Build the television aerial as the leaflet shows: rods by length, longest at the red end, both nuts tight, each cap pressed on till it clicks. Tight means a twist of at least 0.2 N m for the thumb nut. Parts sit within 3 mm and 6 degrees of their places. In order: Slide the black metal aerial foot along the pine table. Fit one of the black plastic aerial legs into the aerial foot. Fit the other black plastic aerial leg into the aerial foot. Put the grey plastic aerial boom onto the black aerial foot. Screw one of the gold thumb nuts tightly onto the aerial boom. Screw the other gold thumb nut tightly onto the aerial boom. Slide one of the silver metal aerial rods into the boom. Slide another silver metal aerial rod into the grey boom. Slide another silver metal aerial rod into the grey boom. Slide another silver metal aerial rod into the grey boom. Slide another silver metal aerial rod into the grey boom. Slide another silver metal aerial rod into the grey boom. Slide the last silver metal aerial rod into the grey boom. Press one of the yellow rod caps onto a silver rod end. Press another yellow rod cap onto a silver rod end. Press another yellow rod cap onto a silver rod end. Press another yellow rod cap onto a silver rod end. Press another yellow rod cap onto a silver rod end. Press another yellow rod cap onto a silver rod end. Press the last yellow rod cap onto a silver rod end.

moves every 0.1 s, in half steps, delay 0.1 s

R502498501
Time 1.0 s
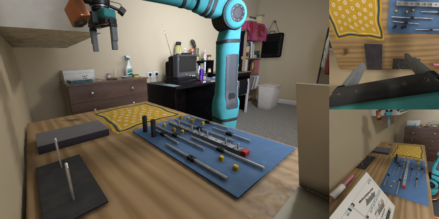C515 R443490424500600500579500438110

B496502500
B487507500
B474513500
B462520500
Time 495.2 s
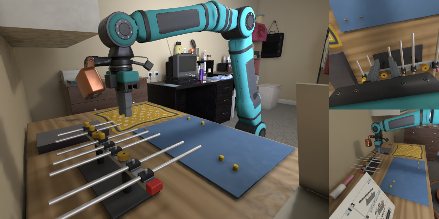C515 R469540380500600500566500425026

R588510617
R588512617
R588510619
R589510621
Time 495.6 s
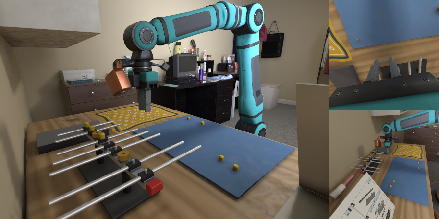C515 R481542398500600500566500425026

R587508622
R587508622
R586508620
R586508620500500500500
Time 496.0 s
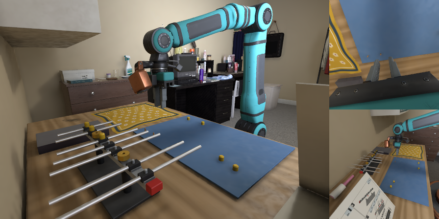C515 R494543416500600500566500425026

R586508620
R587508622
R587510623
R587512623
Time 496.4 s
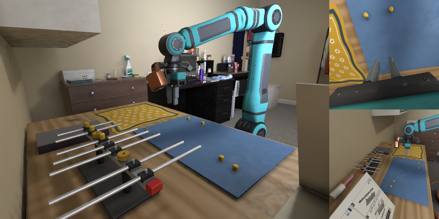C515 R507545433500600500566500425026

R586520620
R579540609
R572562597
R556582576
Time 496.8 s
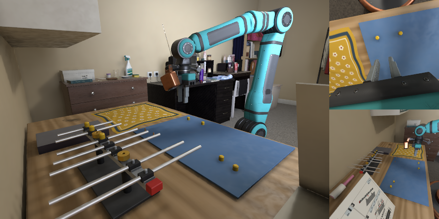C515 R519549451500600500566500425026

R542590557
R529578538
R519558526
R512534513
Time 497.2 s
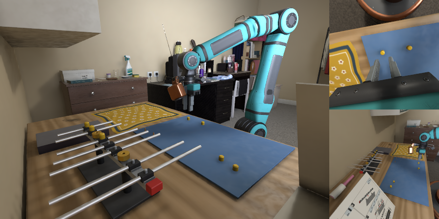C515 R525562459500600500566500425026

hold
hold
hold
hold
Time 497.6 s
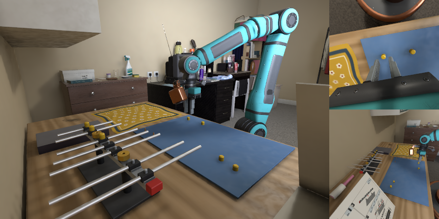C515 R526565460500600500566500425026

hold
hold
R501498502
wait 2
R501506502
R501516502
R501532502
R499542502
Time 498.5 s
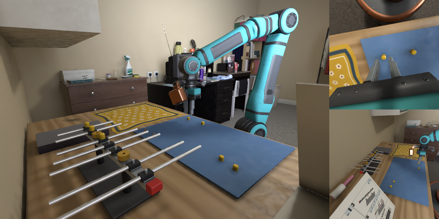C515 R526566461500600500566500425026

R499542502
R499536502
hold
R501512502
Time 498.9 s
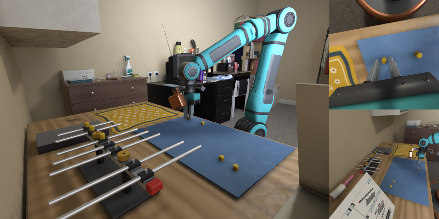C515 R526572461500600500566500425026

hold
R502500501
hold
hold
R501498502500500500474
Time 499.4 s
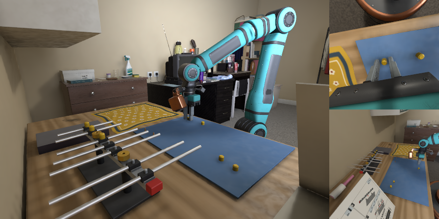C515 R526574461500600500566500425026

hold
hold
hold
hold
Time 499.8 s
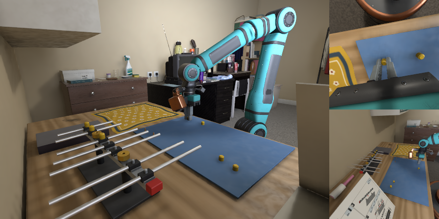C515 R526574461500600500566500425014

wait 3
R502488499
R502472499
R500444500
R500416500
R500388500
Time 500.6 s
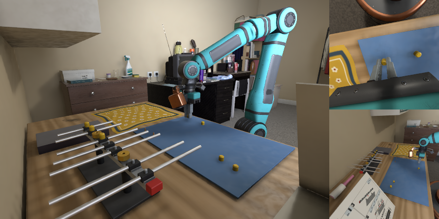C515 R526569461500600500566500425014

R499370498
R497362490
R490368480
R474396451
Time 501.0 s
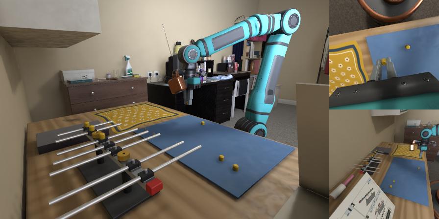C515 R525551460500600500566500425014

R457428425
R442458400
R432478386
R428488381
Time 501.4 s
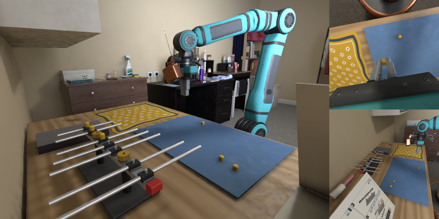C515 R519540450500600501566501425014

R427494377
R429496374
R429496374
R429494374
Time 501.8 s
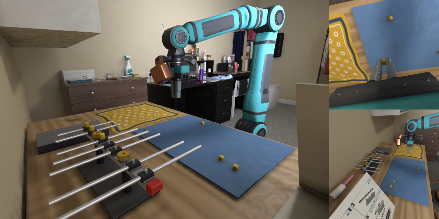C515 R508539431500600501566500425014

R426494373
R426496373
R428500370
R428500372
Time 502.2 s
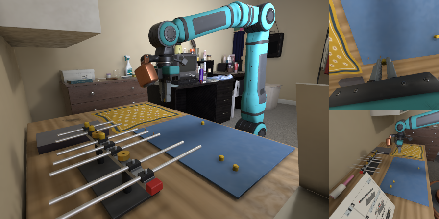C515 R496538412500600501566500425014

R431500374
R429498376
R427498377
R427496377
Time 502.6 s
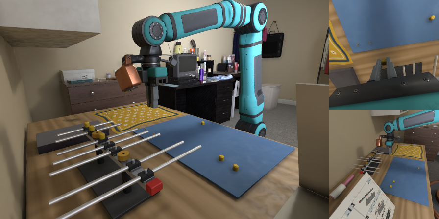C515 R485538394500600501566500425014

R429496374
R429496376
R430498378
R428498379
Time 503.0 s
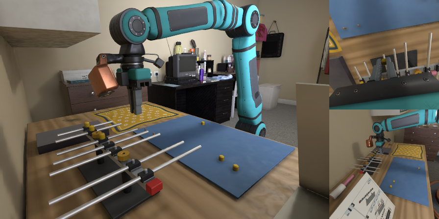C515 R474538375500600501566500425014

R426500381
R434512394
R447530413
R468538442
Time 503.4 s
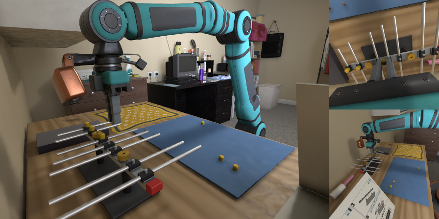C515 R463539358501600501566500425014

R483538469
R495524489
hold
hold
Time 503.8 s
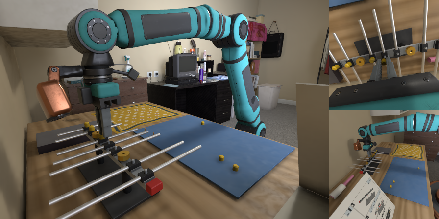C515 R460544352500600500566500425014

R502500501
hold
hold
R506506500
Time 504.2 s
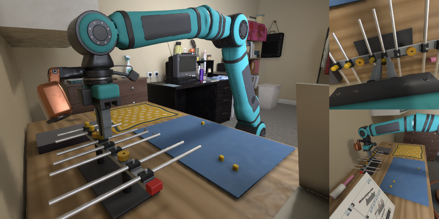C515 R460545353500600500566500425014

R508512500
R508514500
hold
R504502499
